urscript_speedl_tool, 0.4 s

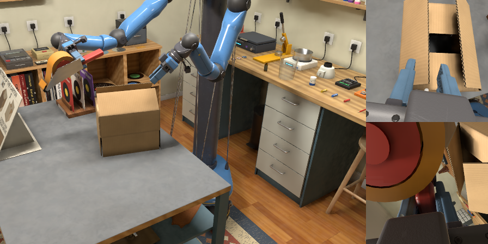R -421 563 1546, 63 21 -74, 8 94 34, 26. L -109 609 1507, -69 70 -17, -17 7 98, 35. Base. Camera 931, 2 48 88, 100 -3 0

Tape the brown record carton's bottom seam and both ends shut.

speedl(in_tool([0.039, -0.054, 0.064, 0.28, 0.19, 0.95]), a=5) # right
rq_move(254) # right
speedl(in_tool([0.010, 0.029, 0.017, 0.04, -0.07, -0.12]), a=5) # left
rq_move(1) # left
set_base([0.000, 0.000, 0.000])
